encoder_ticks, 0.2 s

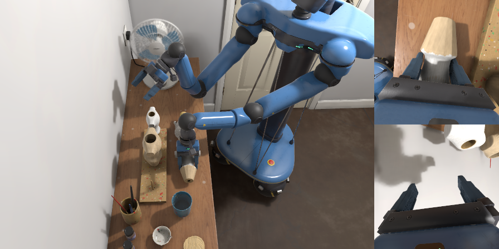R joints 10 52 112 -2 -107 0, 690 -328 271, 82 -18 -54, 21 98 0, 94. L joints -27 64 45 -21 -101 -113, 720 -27 25, 27 27 -93, 71 -71 0, 61. Torso joints 428. Camera 1206 416 1141, -46 -42 -78, -68 73 0
2159,2641,3319,2025,833,2054,94,1736,2773,2562,1804,897,761,61,428

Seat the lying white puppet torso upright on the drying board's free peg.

2159,2641,3321,2025,832,2054,94,1745,2786,2592,1808,883,759,51,428
